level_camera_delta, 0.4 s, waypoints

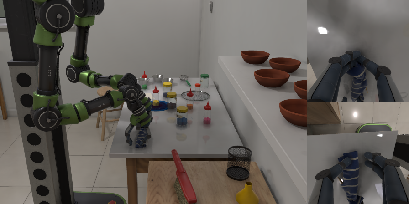R -84 705 1277, -19 98 0, -98 -19 -1, 31, tips 0 -25 146, 12 23 147, -12 23 147. L -59 708 1452, 0 100 0, 99 0 -12, 0, tips 0 7 145, 12 -2 146, -12 -5 146. Base. Camera 728, 0 37 93, 100 1 0

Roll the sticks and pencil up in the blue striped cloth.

R500502500500500501502t500497501i500500500m500500500 L501499499500500500506t500507500i500490500m500492500 B500500500
